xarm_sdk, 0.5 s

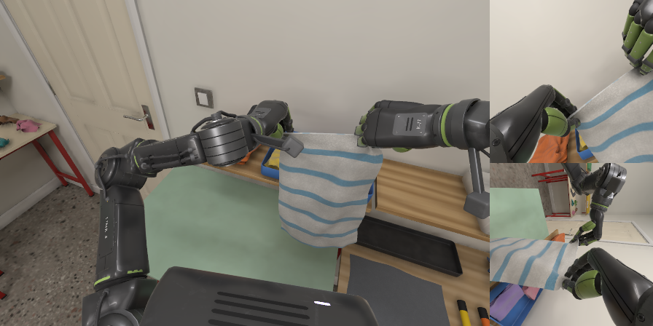R 475 -83 642, 73 10 -67, -14 99 -1, 0, tips 19 39 124, 21 56 126, 4 48 126, -12 47 121, -27 49 109. L 484 89 607, 55 -23 -80, -83 -1 -56, 0, tips 17 -36 125, 25 -51 126, 4 -51 127, -12 -47 121, -28 -50 110. Base. Camera 29 4 923, 69 28 -67, 38 -93 0
right.set_servo_cartesian([475.1, -83.0, 641.6, -179.5, 47.5, -171.6])
right.set_gripper_position(0)
right.move_thumb(19.0, 39.2, 124.2)
right.move_index(21.3, 55.8, 126.0)
right.move_middle(4.1, 48.4, 125.8)
right.move_ring(-12.1, 46.9, 121.4)
right.move_little(-27.3, 49.2, 109.1)
left.set_servo_cartesian([483.6, 89.3, 607.2, -144.8, -11.3, -96.8])
left.set_gripper_position(0)
left.move_thumb(17.1, -36.4, 125.1)
left.move_index(24.6, -50.7, 125.9)
left.move_middle(4.1, -50.9, 126.7)
left.move_ring(-12.1, -47.0, 121.4)
left.move_little(-28.0, -49.5, 109.6)
base.move(0.0, 0.0, 0.0)

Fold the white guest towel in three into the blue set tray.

right.set_servo_cartesian([482.4, -86.0, 647.1, -179.4, 49.8, -178.2])
right.move_thumb(17.3, 60.4, 115.0)
right.move_index(19.6, 42.2, 120.6)
right.move_middle(4.2, 41.7, 122.1)
right.move_ring(-12.0, 46.9, 121.4)
right.move_little(-28.0, 49.4, 109.1)
left.set_servo_cartesian([485.8, 96.4, 638.5, -139.1, -1.3, -90.7])
left.move_thumb(17.1, -61.5, 115.5)
left.move_index(19.6, -36.1, 119.4)
left.move_middle(4.6, -43.3, 122.7)
base.move(0.0, 0.2, 0.0)
